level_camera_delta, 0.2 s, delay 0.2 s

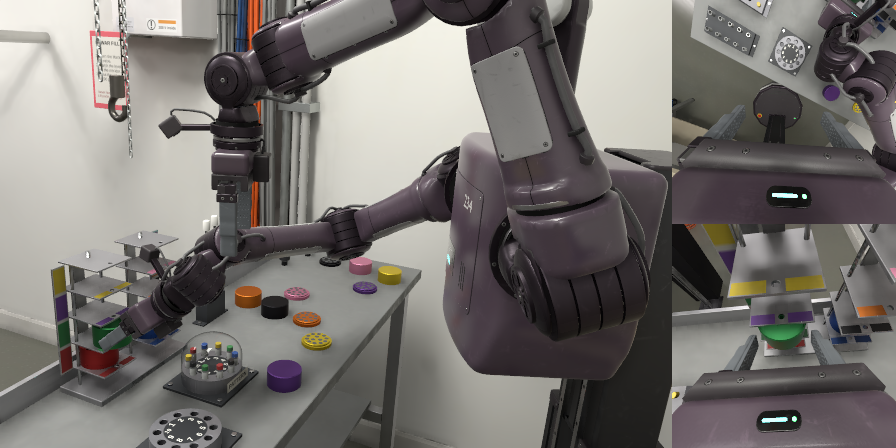R -345 501 925, -70 64 30, 40 0 92, 76. L -124 253 770, 0 100 0, 1 0 100, 110. Base. Camera 1424, 2 29 96, 100 -6 0

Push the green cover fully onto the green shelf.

R515502493500500500482 L500500500500500500500 B500500500
